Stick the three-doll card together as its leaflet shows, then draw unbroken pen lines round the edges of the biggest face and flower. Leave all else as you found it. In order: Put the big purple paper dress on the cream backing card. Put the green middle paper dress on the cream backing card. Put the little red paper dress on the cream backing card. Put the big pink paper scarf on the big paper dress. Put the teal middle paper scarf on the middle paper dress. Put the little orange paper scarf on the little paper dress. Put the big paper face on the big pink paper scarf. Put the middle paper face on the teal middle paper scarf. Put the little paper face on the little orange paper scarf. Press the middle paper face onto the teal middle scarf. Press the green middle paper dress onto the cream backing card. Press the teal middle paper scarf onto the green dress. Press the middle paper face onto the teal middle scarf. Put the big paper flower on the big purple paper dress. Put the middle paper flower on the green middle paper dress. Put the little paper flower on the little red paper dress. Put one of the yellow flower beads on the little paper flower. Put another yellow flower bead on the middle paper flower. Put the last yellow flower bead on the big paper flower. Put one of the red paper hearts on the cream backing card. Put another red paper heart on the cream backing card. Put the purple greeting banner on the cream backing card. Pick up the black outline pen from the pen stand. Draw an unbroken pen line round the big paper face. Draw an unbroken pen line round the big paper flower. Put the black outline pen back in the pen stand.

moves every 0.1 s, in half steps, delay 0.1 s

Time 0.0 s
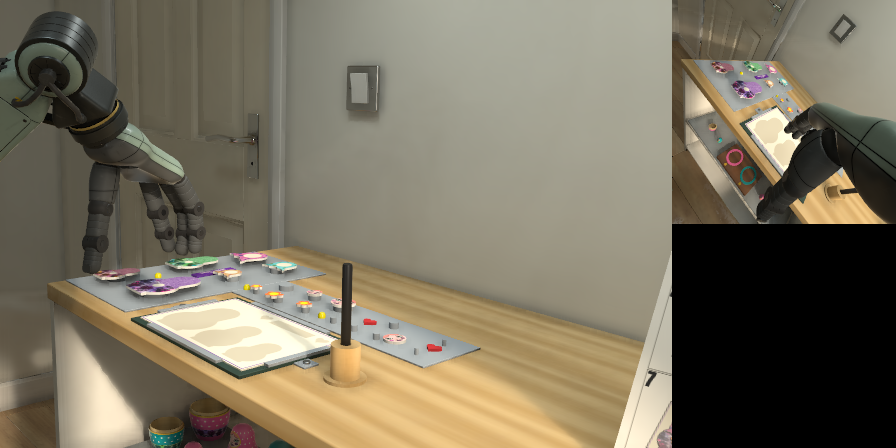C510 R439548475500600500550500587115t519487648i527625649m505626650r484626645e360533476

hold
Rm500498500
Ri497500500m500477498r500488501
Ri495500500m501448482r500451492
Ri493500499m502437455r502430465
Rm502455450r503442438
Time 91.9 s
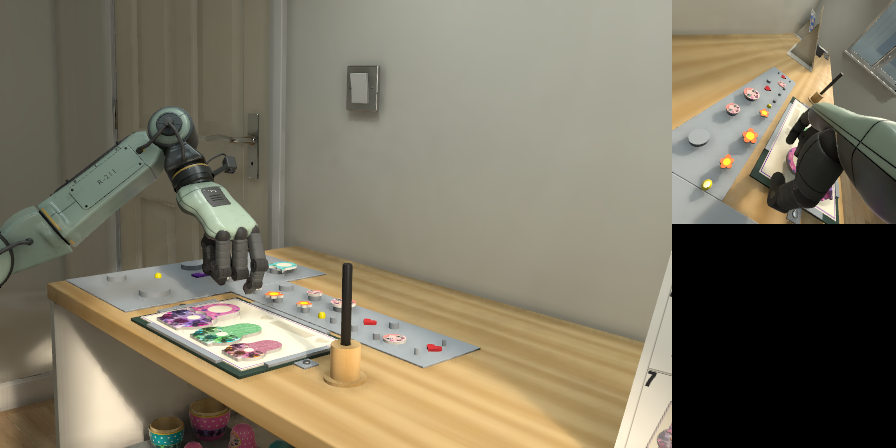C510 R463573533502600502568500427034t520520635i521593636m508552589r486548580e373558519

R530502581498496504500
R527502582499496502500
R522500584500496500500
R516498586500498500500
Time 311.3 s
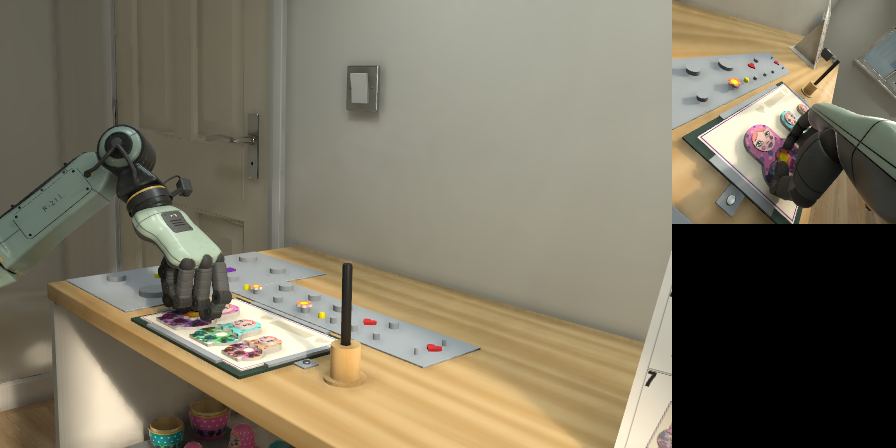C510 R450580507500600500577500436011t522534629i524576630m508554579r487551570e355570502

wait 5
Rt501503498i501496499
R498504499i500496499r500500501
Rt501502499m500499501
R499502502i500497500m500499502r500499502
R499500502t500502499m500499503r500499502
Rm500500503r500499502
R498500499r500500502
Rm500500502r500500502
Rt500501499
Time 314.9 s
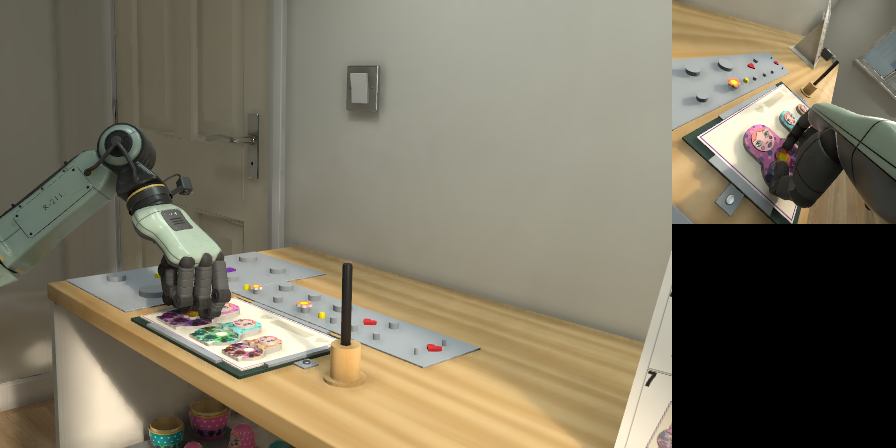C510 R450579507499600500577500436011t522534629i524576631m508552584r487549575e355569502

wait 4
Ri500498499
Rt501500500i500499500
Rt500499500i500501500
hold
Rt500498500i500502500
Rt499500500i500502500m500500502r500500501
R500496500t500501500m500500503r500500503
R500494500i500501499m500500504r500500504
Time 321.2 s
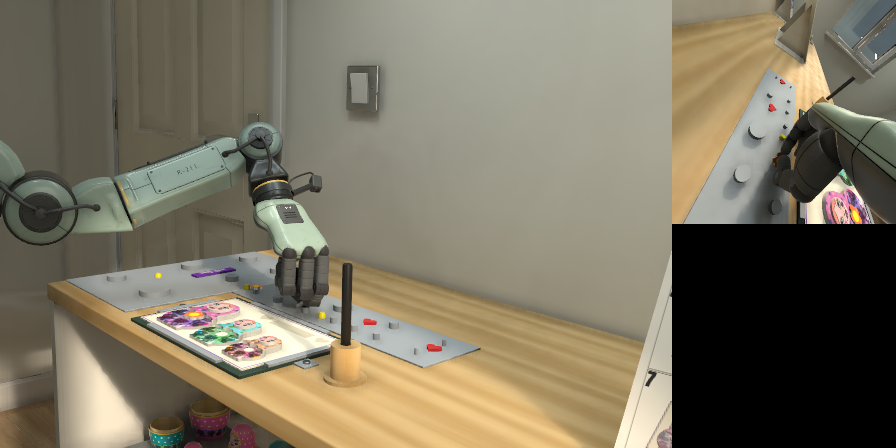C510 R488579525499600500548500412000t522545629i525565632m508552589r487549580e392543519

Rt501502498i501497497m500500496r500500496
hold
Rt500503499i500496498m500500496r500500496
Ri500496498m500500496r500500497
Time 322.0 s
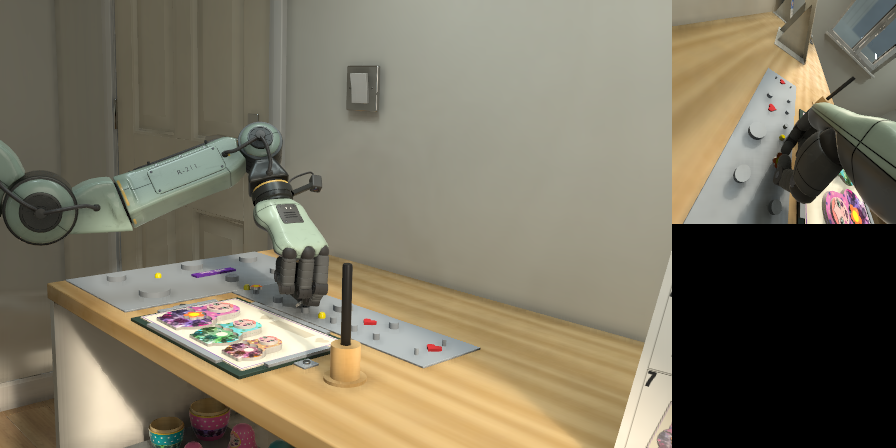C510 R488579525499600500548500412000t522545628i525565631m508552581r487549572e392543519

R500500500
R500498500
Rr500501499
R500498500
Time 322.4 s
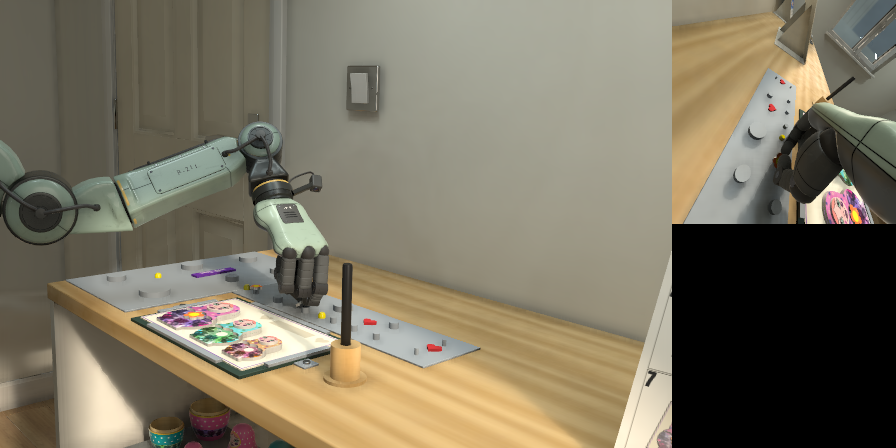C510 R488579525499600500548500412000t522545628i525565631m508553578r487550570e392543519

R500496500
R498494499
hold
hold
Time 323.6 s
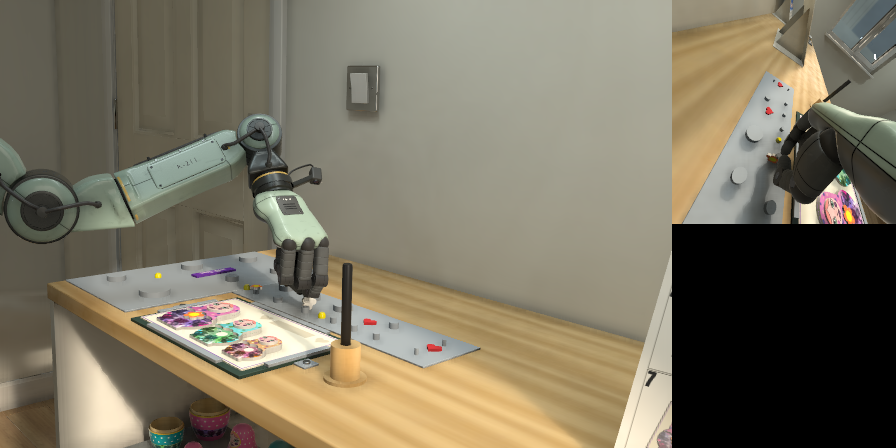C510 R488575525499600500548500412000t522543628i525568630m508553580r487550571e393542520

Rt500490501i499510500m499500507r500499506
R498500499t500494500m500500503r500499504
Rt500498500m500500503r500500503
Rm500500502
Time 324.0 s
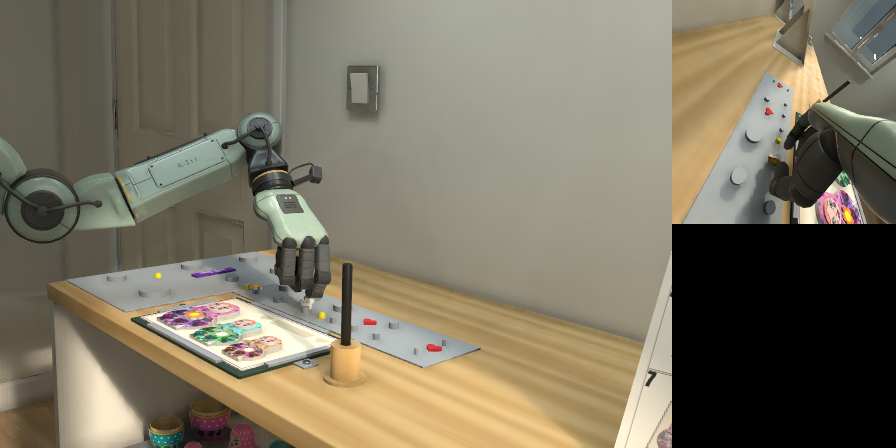C510 R488575525499600500548500412014t522532629i523579630m508553587r487548578e393543519

hold
Rt500502500i500499501m500500501
R502500501498500499500t501501499i499500500
R501500503t500503499i500498499m500500499r500500499
R502500505495496496500t500501500i500498500m500500501r500500501
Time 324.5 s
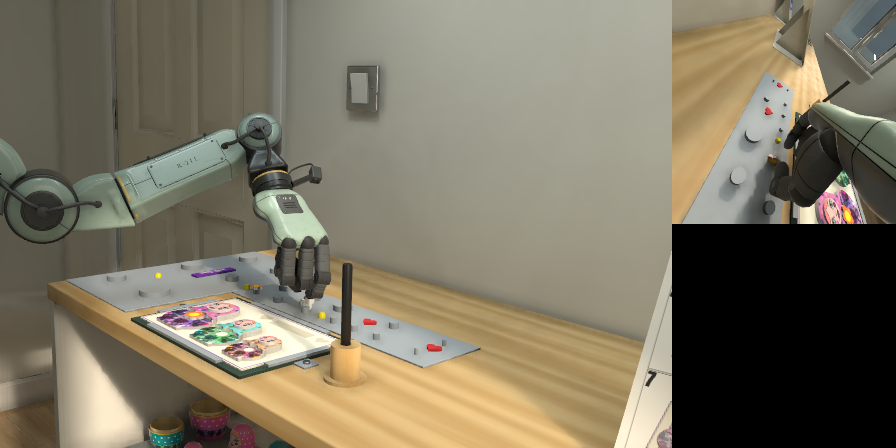C510 R488575525500600499548499412013t522534629i523579630m508552589r487548579e393542520

R504500506494494495500t500499500i500499500m500500501r500500501
R505502507493496497500t500502499i500498499m500500499r500500499
R505504507493496497500t500501500i500499500m500500499r499500500
R503506504t500499500m500501500
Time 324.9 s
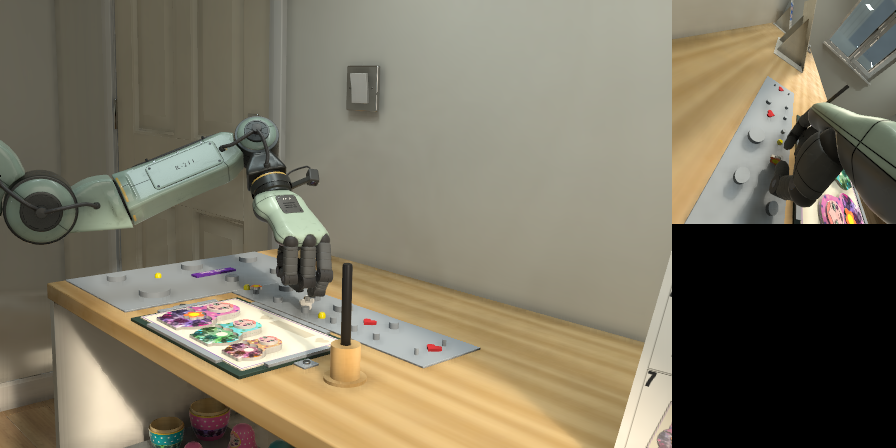C510 R489576526502600494551494414010t522535628i523577630m508552589r487548579e392543521

R501510503498498499500t500501500i500498500m500500499r500500499
R500512500t500499500i500500501m500500501r501500500
R500512500t500502499i500498499m500499500r501500499
R500510500t500500501i500500501m500500501r500500501
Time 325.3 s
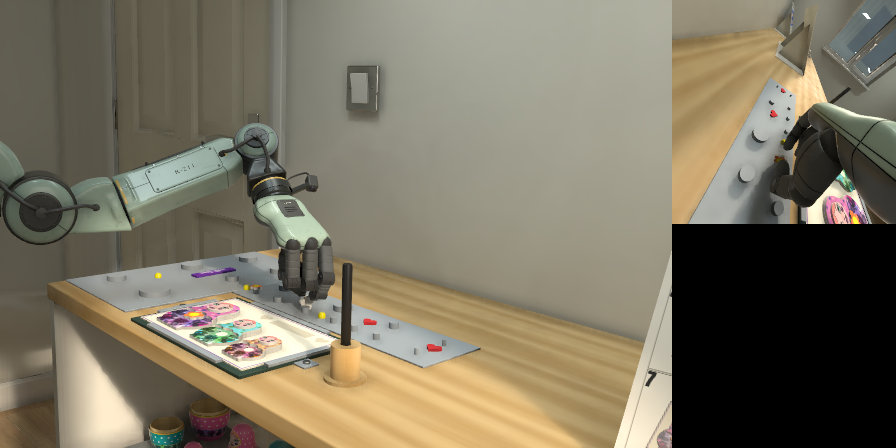C510 R489578527503600493552492415010t522535628i523576631m508552589r487548579e391544521

R500508500t500501500i500498499
R500506500t500501501i500501500
R500504500
Ri500501500
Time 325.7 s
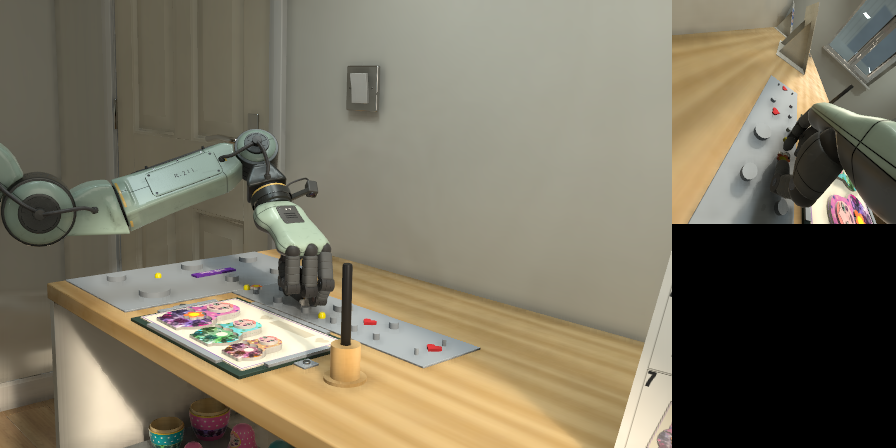C510 R489580527503600493552492415008t522536629i524576630m508552589r487548580e391544521

hold
hold
Rt500503500i500497501
Rt500504500i500496501
Ri501495500
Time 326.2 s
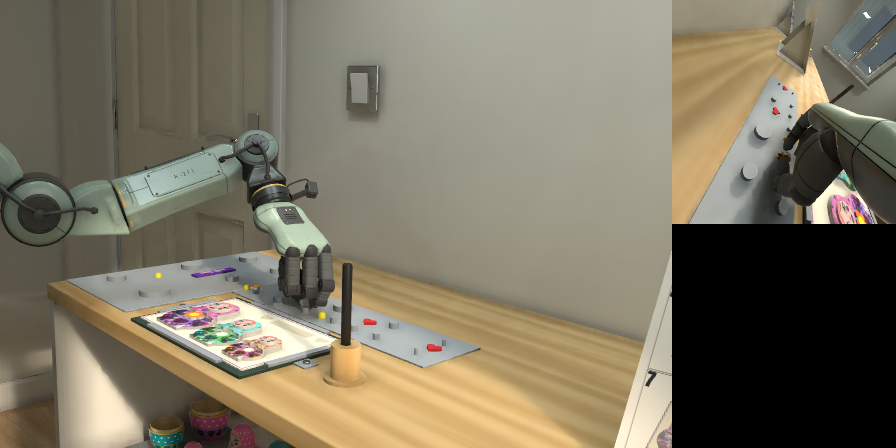C510 R489580527503600493552492415005t522539629i524574631m508552589r487548580e391544521

Ri501494500
Rt500502500i501494500
Rt500502500i500495500
Rt500503500i501494500
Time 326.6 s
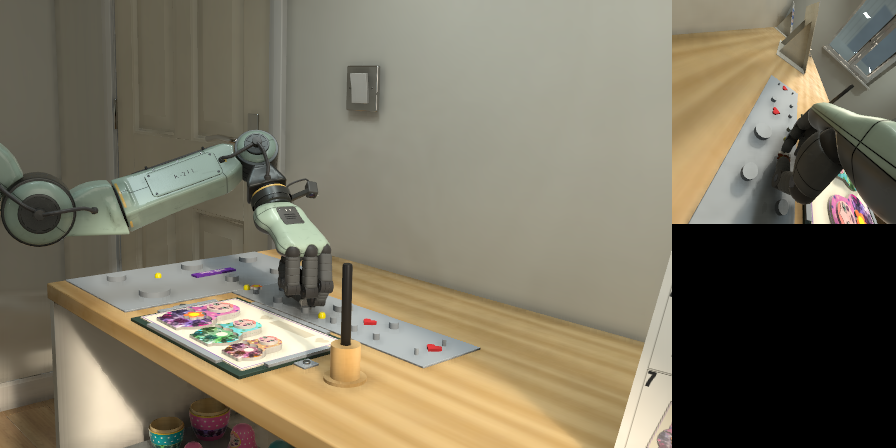C510 R489580527503600493552492415000t522542629i525567631m508552589r487548580e391544521

Rt500504500
Rt500505500
Rt500501499i500499499
Rt500502498i500496498m500500498r500500498
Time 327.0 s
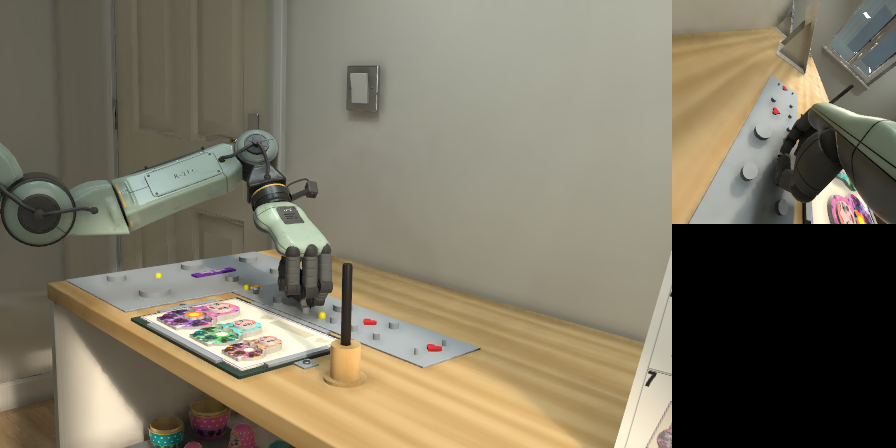C510 R489580527503600493552492415000t522544630i525564632m508552589r487548580e391544521

Rm500500496r500500496
Rt501503498
Rm500500496r500500496
Rm500500496r500500497
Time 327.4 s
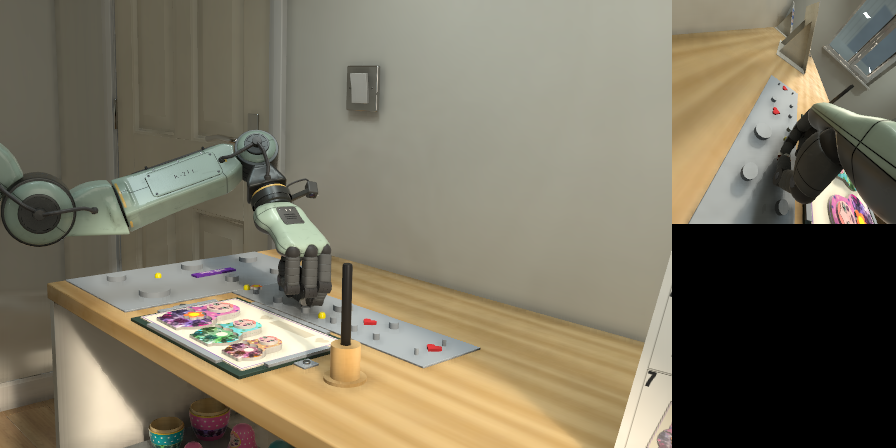C510 R489580527503600493552492415000t522544629i525563631m508553585r487548575e391544521

Rt500503499m500500496r500501497
Rm500500497r500501498
hold
R500498500
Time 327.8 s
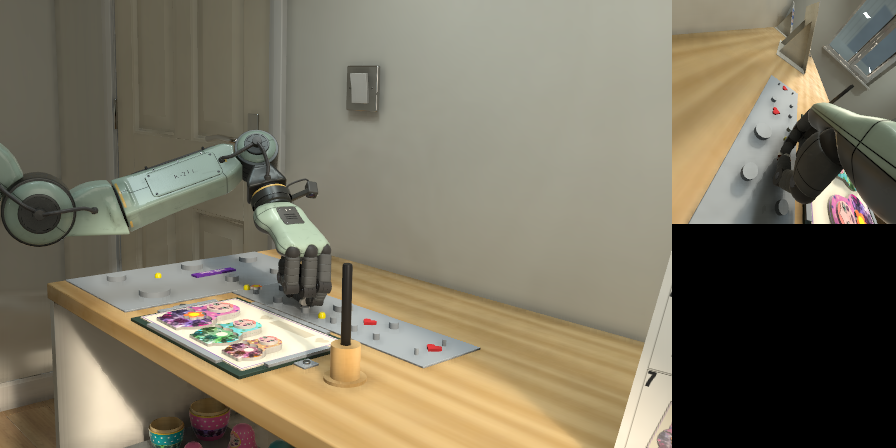C510 R489580527503600493552492415000t522544629i525563631m508553581r487549572e391544521

R500496500
R500496500
R500496500m500500499r500501499
R500494500
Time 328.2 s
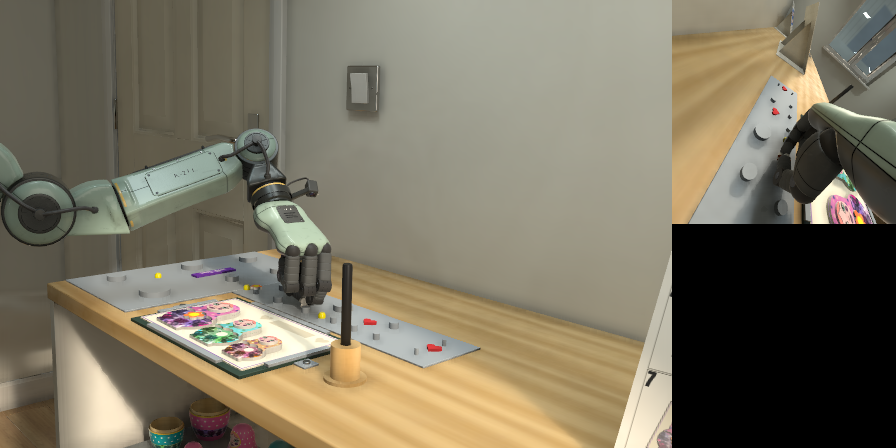C510 R489579527503600493552492415000t522544629i525563631m508553580r487550572e391544521

hold
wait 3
R498498499
R498494499
R501492503502502501500
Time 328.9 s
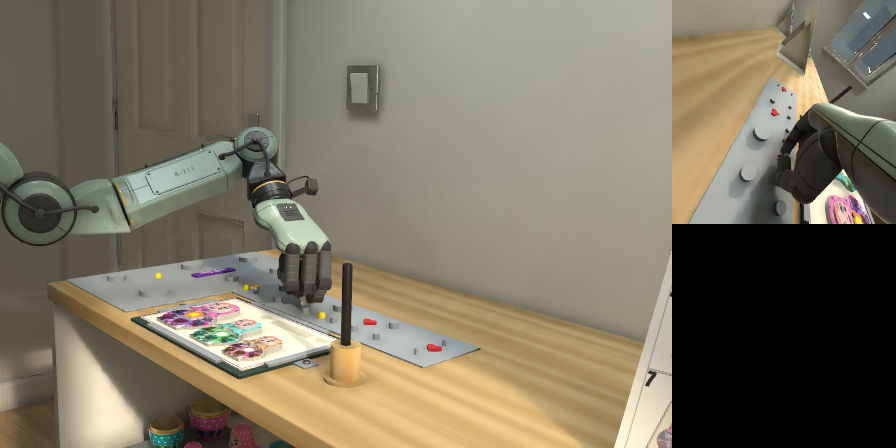C510 R489578526503600493552492415000t522544629i525563631m508553580r487550571e391544521

R502490505505504503500
R500494509511508505500
R498498513514510507500
R499498515518512509500
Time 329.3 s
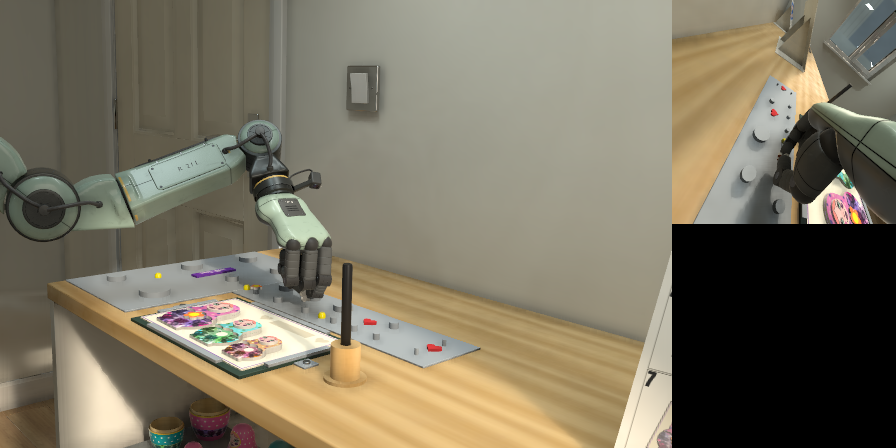C510 R489577528501600499548499412000t522544629i525563631m508553580r487550571e394541521

R499500515520514510500
R499500515520514510500
R500502513520514510500
R501504512516512508500
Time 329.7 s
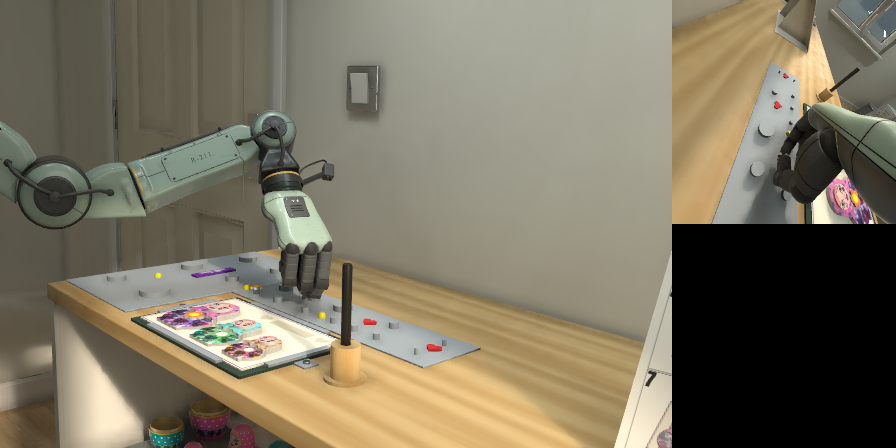C510 R489577532495599513538514409000t522544629i525563631m508553580r487550571e399536521

R502504510514508507500
R499508506509506504500
R499510502
R500510500
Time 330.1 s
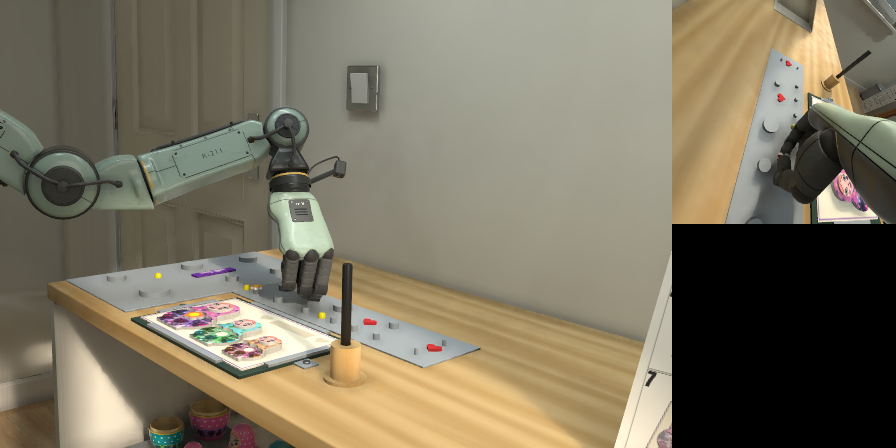C510 R489579534491597522532524408000t522544629i525563631m508553580r487550571e401534520

R502506501
R500504500
hold
R499502497
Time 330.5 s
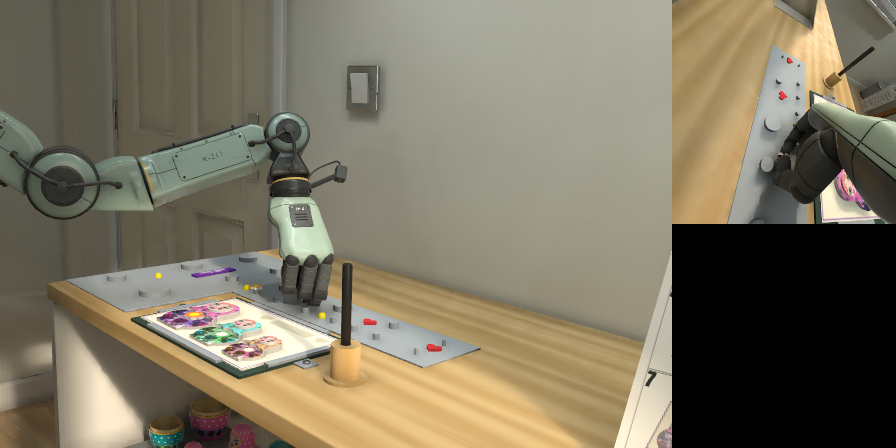C510 R489580535491597522532524408000t522544629i525563631m508553580r487550571e400534520

R501500498
R500500500
hold
hold
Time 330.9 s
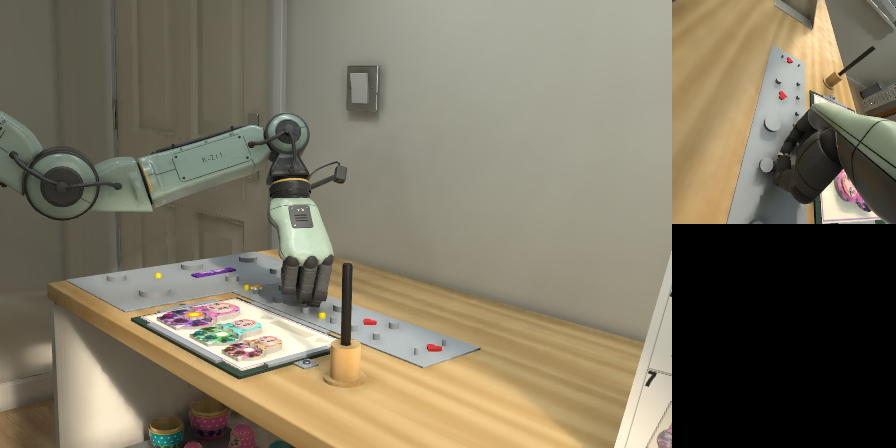C510 R489580534492597522532524408000t522544629i525563631m508553580r487550571e400534520

R500500500t500502499i500498499
R501500498t500500499i500499500
R503500495t500499500i500501500
R501500494t500499500
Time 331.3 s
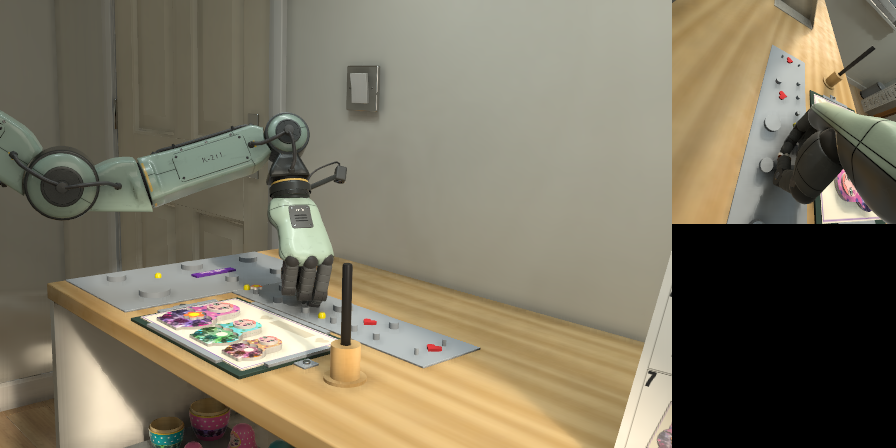C510 R489580534492597522532524408000t522543628i525563631m508553580r487550571e401534519

R501498494t500499500i500502500
R501498494t500498500i500502500
R503496495t500495500i499506500m500500501
R503494495t500495500i498511499m500500505r500499504
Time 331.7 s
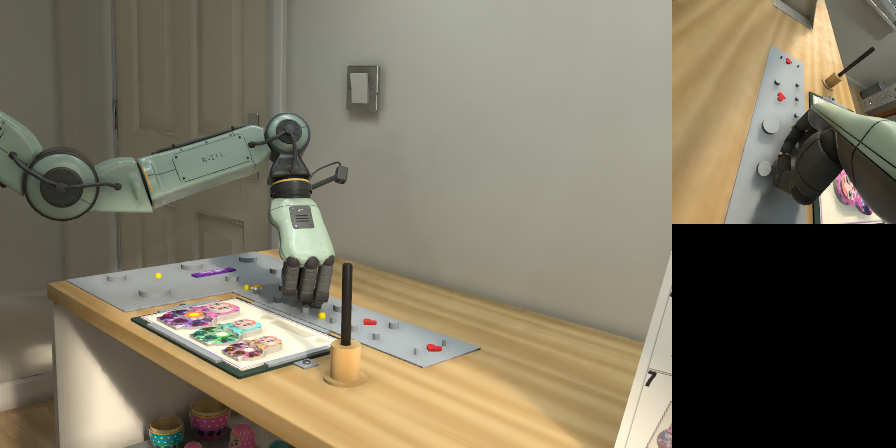C510 R489580533492597522532524408000t522542629i525566631m508553580r487550571e401534519

R503490495t500497500i498510499m500500507r500499506
R500490496t501500500i499507499m500500503r500499506
R502488496t500502500m500500504r500499504
R502488496m500500504
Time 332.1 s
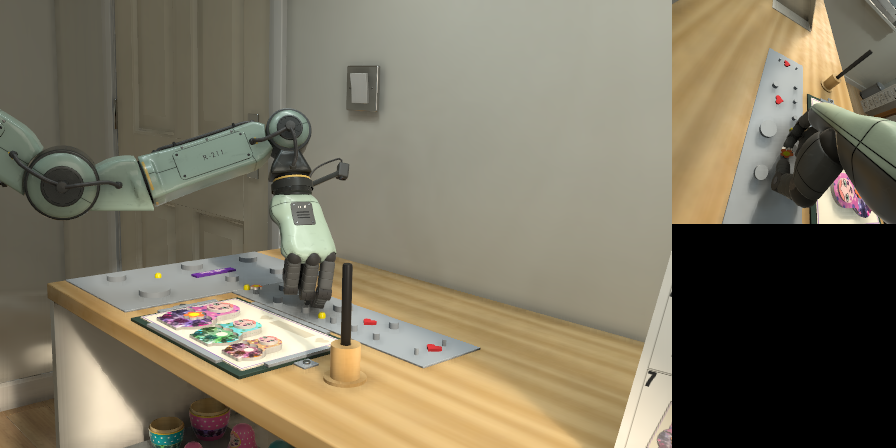C510 R490578531492597522532524408007t522538628i523577630m508553585r487549578e401533518

R501492498500496500500t500501500i500499500r500500502
R500498500498492499500r500500501
R499498502495488496500i500498500
R500498504492482494500i500498501
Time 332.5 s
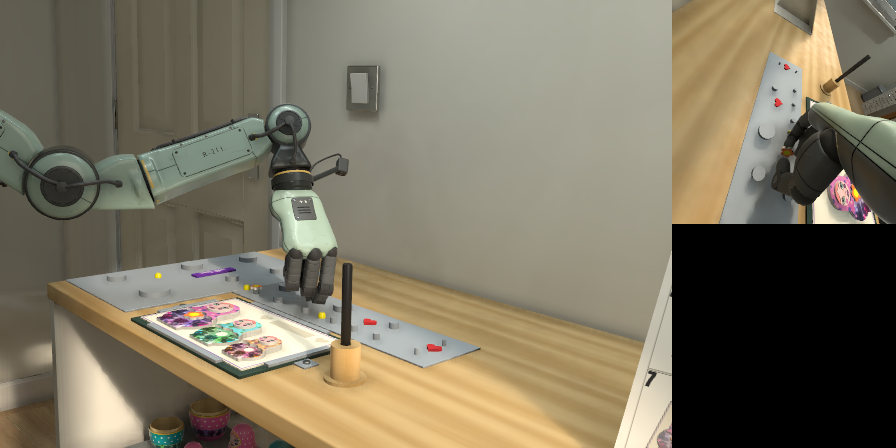C510 R490576531491597521536523409006t522540628i524577630m508552589r487549580e400535518

R500498504490476493500i500497501
R500498504490472493500
R498498504490470493500i500498500
R499498502490470493500
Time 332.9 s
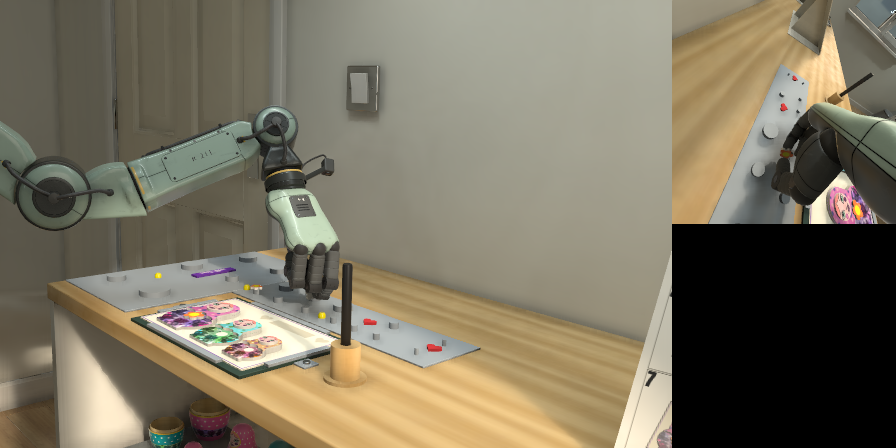C510 R490576532493599512554514417004t522540628i524574631m508552589r487549580e396540519

R499498502490472493500i500499500
R498498504490472493500
R498498504490474493500
R498500504492480494500
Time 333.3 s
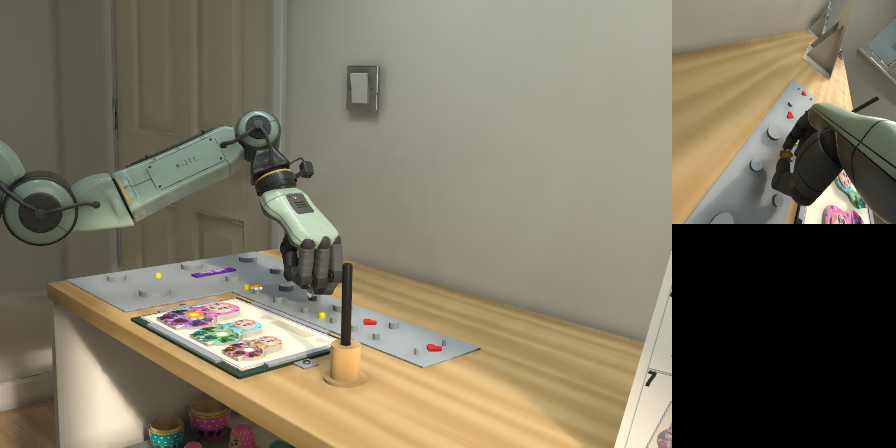C510 R490576532497600503571505430004t522540628i524573631m508552589r487549580e391545518

R499500502495486496500i500500499
R500498500497492496500
hold
R499500502500498500500
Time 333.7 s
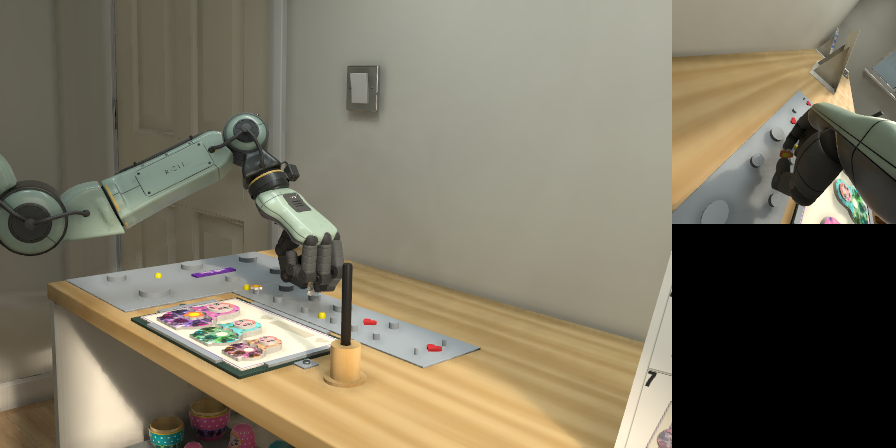C510 R490575532500600499578500437004t522540628i524573630m508552589r487549580e389547518

hold
hold
hold
R500500500500504500500
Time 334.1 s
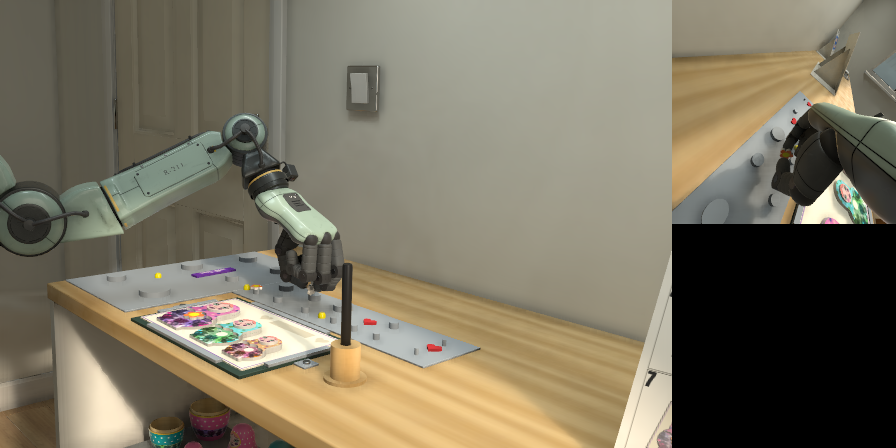C510 R490575532499600499578500438004t522540628i524573630m508552589r487549580e389547518

R500500500502506501500i500500501
R500500500502510501500
R499502502504514502500
R500500504505520503500
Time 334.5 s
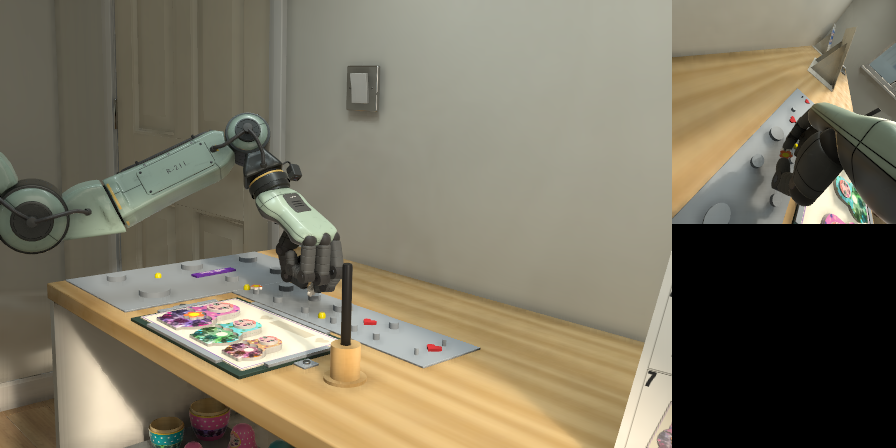C510 R490576532499600501573502432004t522540628i524573631m508552589r487549580e390546519

R500500504505524503500
R499502502505528504500
R499500502505530504500
R498500504507530503500
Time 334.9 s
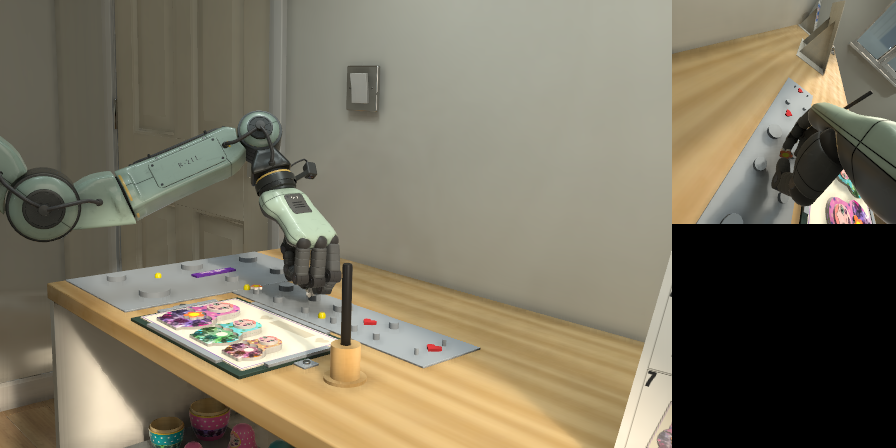C510 R490576533497600506557506418004t522540628i524573631m508552589r487549580e394541521

R497500505507530503500
R496500505506530505500i499501499
R497500505506528505500
R499500502505528503500
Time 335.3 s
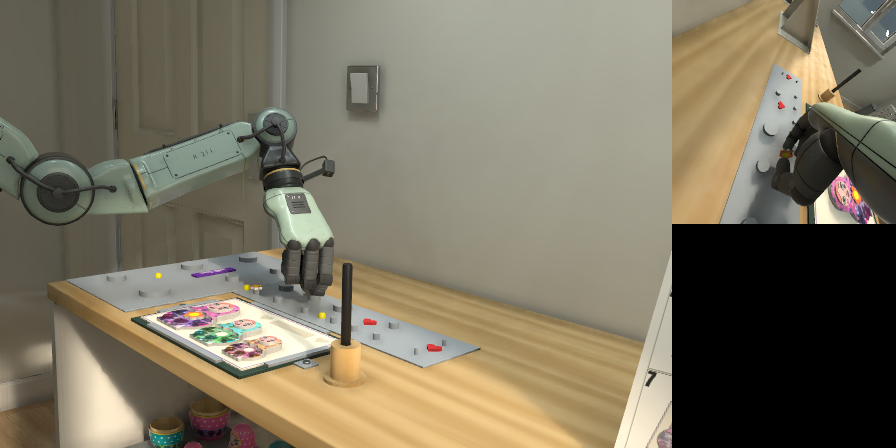C510 R489576535496599512537513408004t522540628i524574630m508553589r487549580e399535523

R499500502505528503500
R498504504505524504500
R499510502505518504500i500499500
R500512500502510501500
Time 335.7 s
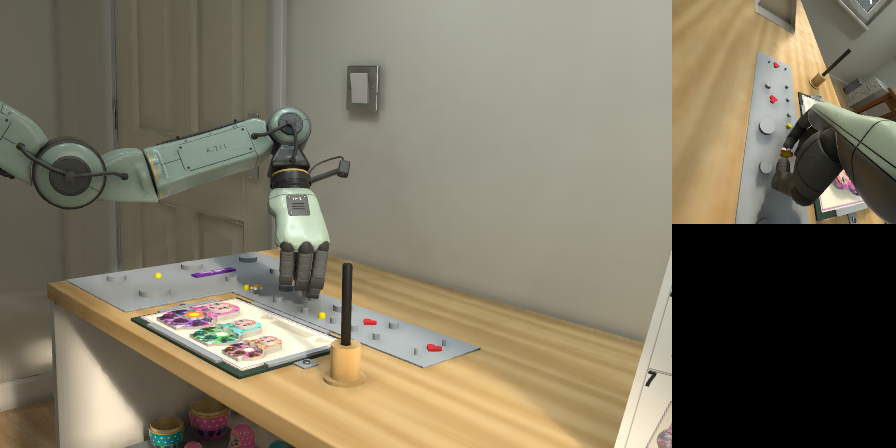C510 R489577535496599516519517403004t522540628i524574630m508553590r487549580e402530523

R498514499
R500510500
R500506500
R500504500
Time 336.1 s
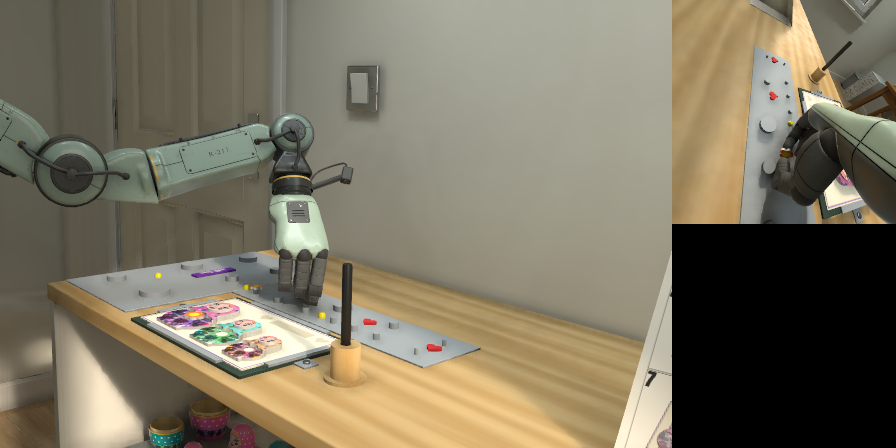C510 R489579535497599516517517403004t522540628i524573630m508553589r487549580e402530523

R500506500
hold
R500504500i499500501
R498506499
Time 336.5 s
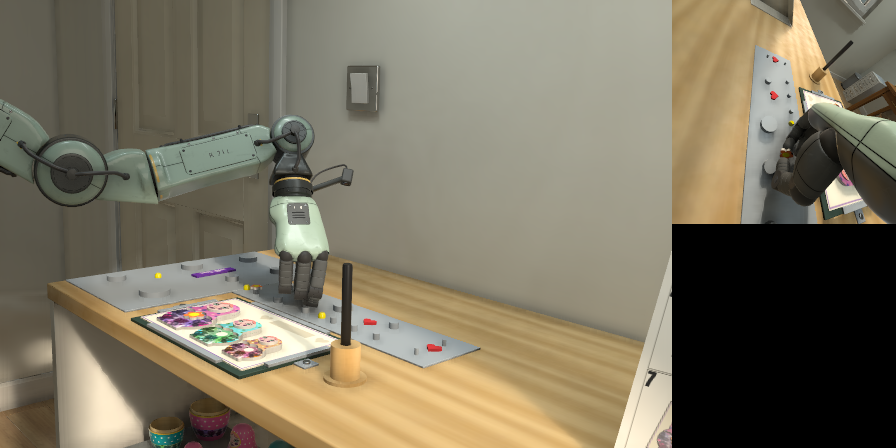C510 R489580535497599516518516403003t522540628i524572630m508553589r487549580e402529524

R498506499i499501501
R499506497
Ri499503501
R500504496
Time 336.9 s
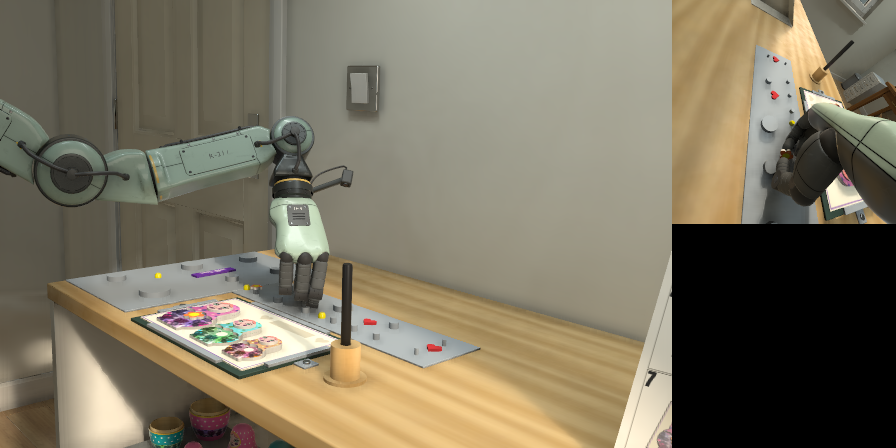C510 R489581535497599516518516403003t522540628i524571630m508553589r487549580e402530524

R501504494
Ri499504501
R499504493
Ri499505502
